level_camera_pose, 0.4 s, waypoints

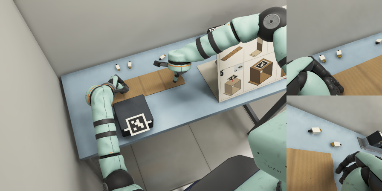R 123 852 572, -8 98 -16, 43 17 89, 25, tips 13 14 90, 14 66 91, 5 36 63. L -89 861 530, 54 82 17, 33 -2 -94, 0, tips 18 -37 67, 15 -35 103, 5 -37 63. Base. Camera 872, -2 87 49, 100 2 0
R531713393492598484543517589025t500500500i500500500m500500500 L478715382554582517533498406000t500500500i500500500m500500500 B500500500

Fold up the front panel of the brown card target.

R530717393492598484543518589025 L477716382554582517533498406000t500499500i498489503
